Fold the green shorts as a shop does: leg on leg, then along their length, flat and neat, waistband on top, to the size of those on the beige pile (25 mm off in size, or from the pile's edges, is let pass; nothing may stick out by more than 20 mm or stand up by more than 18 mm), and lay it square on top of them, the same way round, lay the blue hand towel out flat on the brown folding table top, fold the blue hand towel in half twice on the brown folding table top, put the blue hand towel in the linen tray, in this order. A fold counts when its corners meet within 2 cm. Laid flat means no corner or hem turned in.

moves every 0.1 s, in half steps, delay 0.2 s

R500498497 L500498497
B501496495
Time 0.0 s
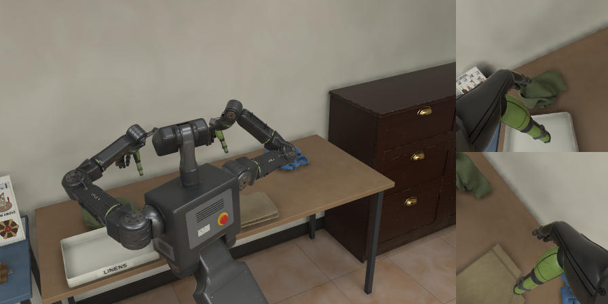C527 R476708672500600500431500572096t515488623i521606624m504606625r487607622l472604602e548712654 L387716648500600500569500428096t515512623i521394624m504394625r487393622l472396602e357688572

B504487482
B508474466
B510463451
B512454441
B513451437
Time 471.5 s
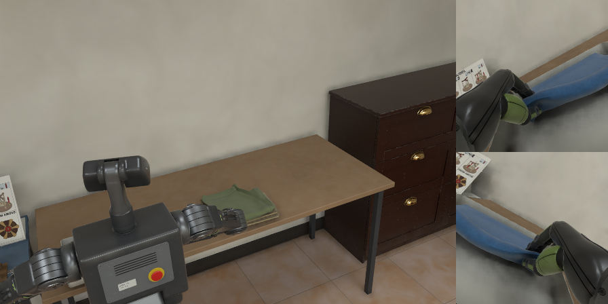C527 R385781610453578541463441572005t516533626i522554626m504553626r487548622l472549609e492746585 L337781589500579562529559425006t516467625i520445627m506448627r488453621l472451609e296742484

R508506484 L508504484
R507504488 L507502485
L505502491
R503500497
hold
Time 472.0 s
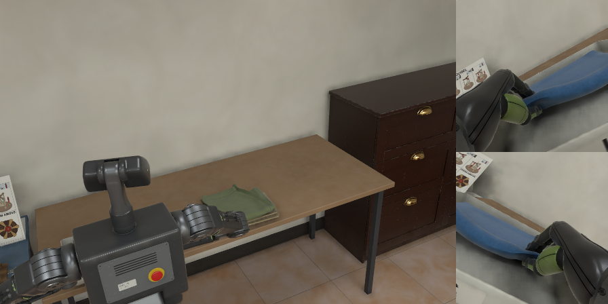C527 R387782606453578541463440571005t516533626i522554626m504553626r487549622l472549609e494748582 L339782586500579562529559425006t516467625i520445627m506447627r488453621l472451609e296743482

hold
R501496498t504537483i497479491e497494507 L503496500t503464484
R500492497t502526489i498488495m500497497r500505501l499506501 L502492501t502475490i500512495m499504497r500495500l499494501
R500492497t500504497i499508500m500511500r500513501l498515501 L500492500t500496497i501494499m498489500r499486501l498485501
R500492497t499488499i499518499m500520500r500520500l499522500 L501492498t499512499i501484500m498477501r499478501l499478501
Rt500484500i500518500m500516500r500521499l501520499 L501492498t499515499i501481498m499481499r500481500l501479499
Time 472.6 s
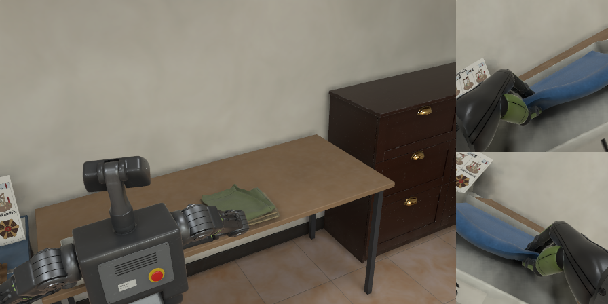C527 R387782606453578541463441571007t515533625i522554627m504554625r487551622l471552610e493747583 L339782586500579562528559425007t516467625i520444627m505446627r488450621l471448610e296743482

R501494498498500499500t500483500i500517498m500513500r501513499 L500494497498500499500t499516500i501483498m500487498r501490499
R503494497t500493500i500507499m500505500r501507499l502507499 L501496496t500507500i500493499m500497498r501492500l502493499
R503496493497500497500t500500499i500501499 L503496493497500497500t500501500i500499500r500495500
R505496491493500497500t500502500 L505496491493500497500i500502501
R505494491490500497500 L505496491490500497500
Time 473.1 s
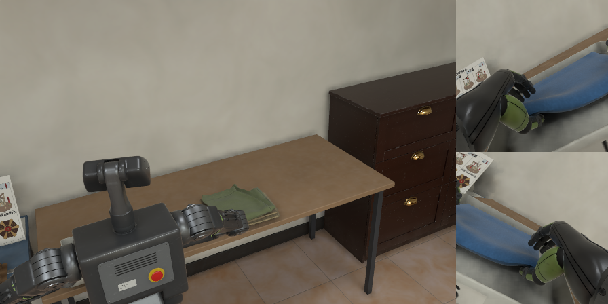C527 R387781605454579540462442572043t515517624i521576625m504575625r488574621l472576609e493747584 L339781585501579561529558424044t515483624i521424625m504425625r488427621l472424609e296742481

R506494489488500496500 L506494489488500496500
R507492485489500494500 L507492485488500496500e491480505
R507488485489500494500 L507488485488500496500
R507484485487500494500 L507484485489500494500
R506480487488500496500 L507480488489500494500
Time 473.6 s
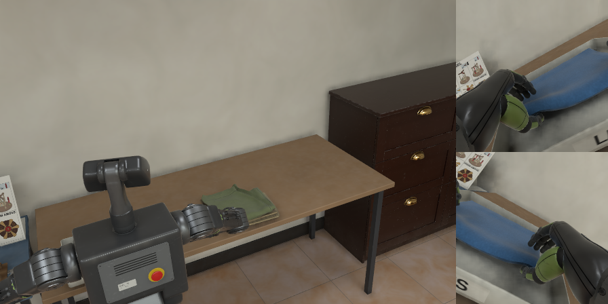C527 R388780602458585532460451577041t515519624i521574625m504575625r488575621l473577609e494745585 L341780582504585552531549419041t515481624i521425626m504425625r487425621l473423609e294739482

R506474489491500495500 L506472489491500495500
R505464491493500497500 L506464489493500497500
R504456488493500497500 L506458489491500498500
R503452490494500498500e492476519 L505452491493502497500
R501452493494500498500 L501450493494500498500
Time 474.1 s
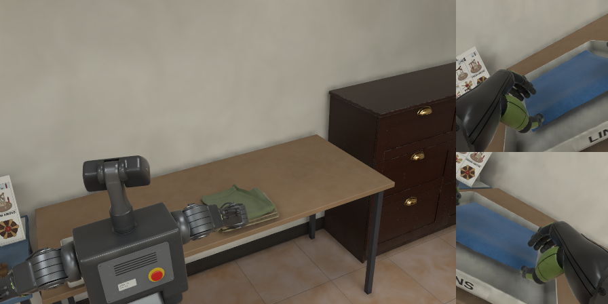C527 R390773599461589523458460582041t515519624i521574625m504575625r488575621l473577609e494742587 L342773579508589545534540415041t515481624i521425626m504425625r487425621l473423609e292734483

R503452497 L501450496496500499500
R504456498497500497500 L504456498496500499500
R504472498 L504472498
hold
hold
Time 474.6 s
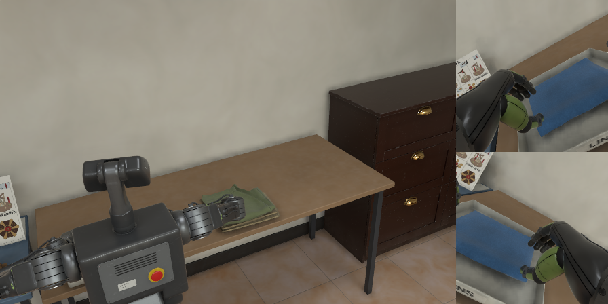C527 R390761597463591520458465583041t515519624i521574625m504575625r488575621l473577609e492736591 L343762577510591540534535413041t515481624i521425626m504425625r487425621l473423609e289728485

hold
R511492506504500501500t500488500i500512501m500512500r500512500l500511500 L493494499503500503500t500512500i500488500m500488500r500487500l500488500
R521486515509500502500t500476500i500524500m500523500r500519502l500520497 L483486499508502506500t500524501i500476500m500477501r500480501l500478496
R535482526514498501500t500477500i500520500m500522500r500520501l500519496 L471480497511502509500m500478500r500480501l500481495
R545480534517498501500i500513499r500514499 L464478494513500513500i500487499r500487500e492474465
R551478539520500501500l500504498 L458476492514500514500t500504499
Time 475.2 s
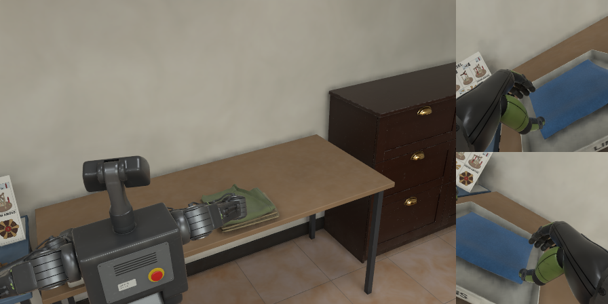C527 R392759599463590523458462582063t515508625i521586626m504586626r488585622l472588609e494734591 L341760578508590542533537413064t515492625i521413626m504414626r487414622l472410609e289727483

R555478540522500502500 L452476489516500515500r500497499
R559478538522500502500 L447480483516500515500
R565480535519502502500r500501500 L448482476514498514500
R566482533517504501500 L449482471514496511500
R567482531517506501500 L446482471512494510500
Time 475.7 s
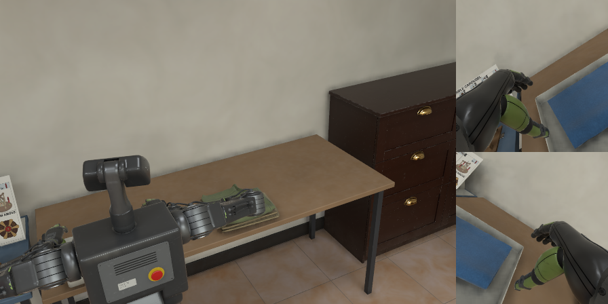C527 R406754610462584539458447574090t515494625i521599625m504599625r488599621l473597606e512725584 L328754576497584554527553419090t515505624i521401625m504401625r487400622l472401605e287719471

R568482530517506501500 L441482471511494512500
R568484527516506503500 L439484471511494512500
R564486523516506503500 L439486474511494512500
R556488520514506501500 L446488477511494509500
R546492517510504500500 L457494483509496508500
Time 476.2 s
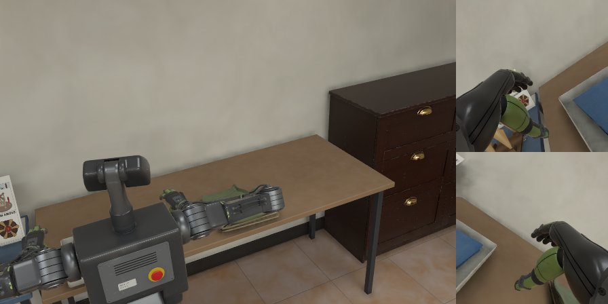C527 R425749619463576553462435566090t515494625i521599625m504599625r488600621l473597606e528713571 L312749568485576563524564427090t515506624i521401625m504401625r487400622l472401605e289709456

R534496512507502501500 L470498486505498507500
R518498507504502501500 L484498492
L494500498
hold
hold
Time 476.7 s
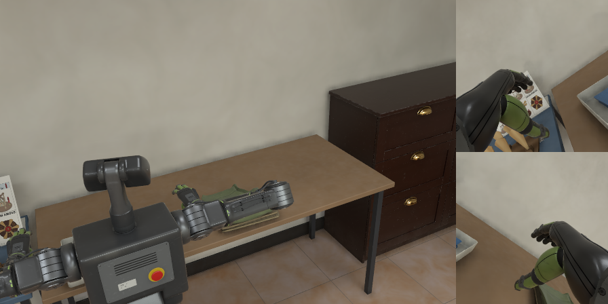C527 R436747623464571561464429561090t515494625i521599625m504599625r488600621l473597606e533706564 L302748564478571567521571432090t515506624i521401625m504401625r487400622l472401605e291703450

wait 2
R500500503 L500498500
hold
L499498502
hold
Rl499502499
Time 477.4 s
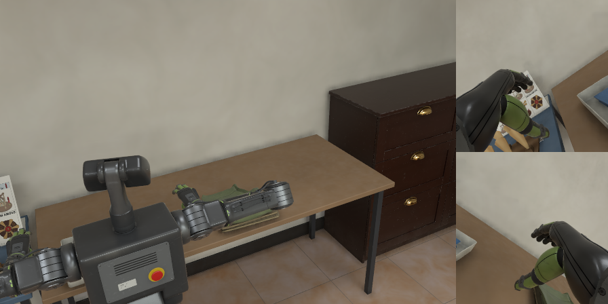C527 R436747624464571561465429561090t515494625i521599625m504599625r488600621l473597606e533706564 L301748564478571567521570432090t515506624i521401625m504401625r487400622l472401605e291703450

hold
hold
hold
hold
hold
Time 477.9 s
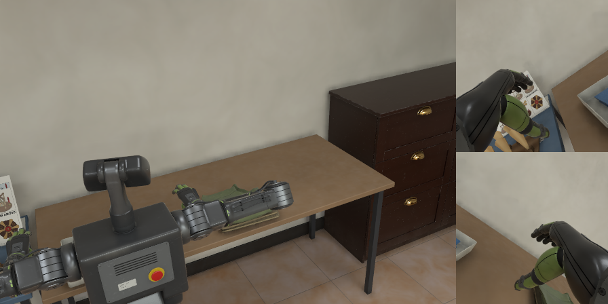C527 R435747624464571561465429561090t515494625i521599625m504599625r488600621l473597606e533706564 L301748564478571567521570432090t515506624i521401625m504401625r487400622l472401605e290703450

hold
hold
hold
hold
hold
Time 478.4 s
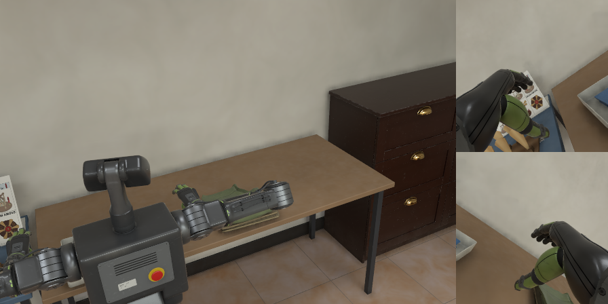C527 R435747624464571561465429561090t515494625i521599625m504599625r488600621l472597606e533706564 L301748564478571567521570432090t515506624i521401625m504401625r487400622l472401605e290703450

done
